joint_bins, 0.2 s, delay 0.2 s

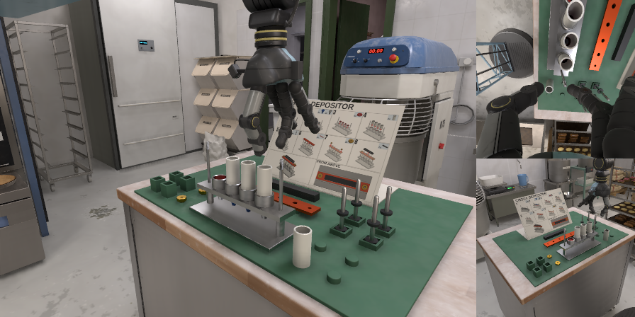R joints -4 42 -1 135 7 2 4, 498 27 1140, 1 0 -100, 99 -13 1, 44, tips 0 -34 175, 30 124 158, 0 33 178, -30 122 160. Torso joints 895. Camera -15 -260 1277, 78 56 -28, 58 -82 -2

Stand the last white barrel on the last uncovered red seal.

143 146 128 125 120 113 121 73 128 128 128 128 129 127 128 128 128 128 128 128 128
